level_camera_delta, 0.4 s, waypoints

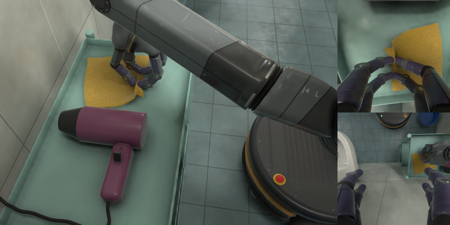R -86 255 729, 0 100 0, -15 0 -99, 151, tips 22 -87 176, 22 87 176, -22 87 176, -22 -87 176. L -74 535 503, -8 100 1, -97 -8 21, 1, tips 22 12 174, 22 -8 172, -22 -7 171, -22 7 171. Camera 1356, -1 81 59, 100 1 0

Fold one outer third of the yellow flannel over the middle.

R500500500 L503502498501503500499t500482491i500525487m500522488r500479488
